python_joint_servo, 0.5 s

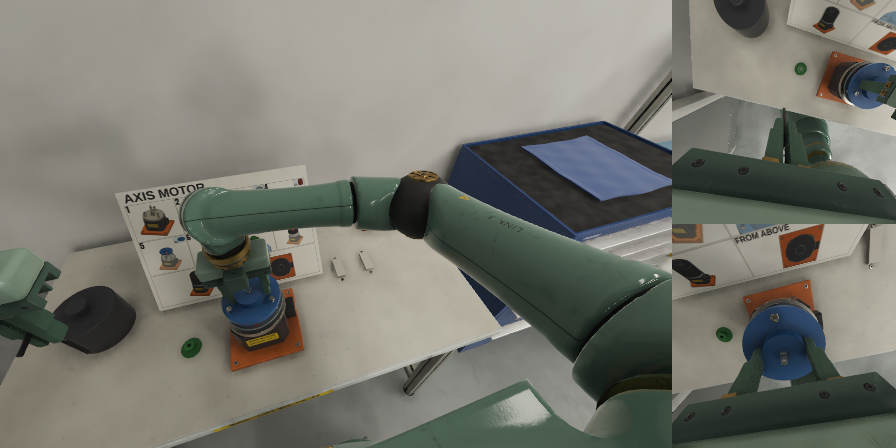R joints 77 2 -87 83 109 -111 118, 420 57 167, 0 -1 -100, -3 -100 1, 56. L joints 123 65 -112 131 134 -103 95, 345 268 311, 1 0 -100, 0 -100 0, 4. Torso joints 410. Base. Camera 121 -25 628, 66 -21 -72, -31 -95 0
right.servo_j([1.347, 0.030, -1.513, 1.444, 1.903, -1.933, 2.061])
right.gripper.move(0.056)
left.servo_j([2.145, 1.128, -1.959, 2.285, 2.330, -1.794, 1.665])
left.gripper.move(0.004)
torso.move(0.410)
base.move(0.000, 0.000, 0.000)

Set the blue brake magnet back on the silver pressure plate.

right.servo_j([1.355, 0.030, -1.513, 1.447, 1.914, -1.937, 2.066])
right.gripper.move(0.070)
left.servo_j([2.145, 1.128, -1.959, 2.286, 2.330, -1.794, 1.666])
left.gripper.move(0.000)
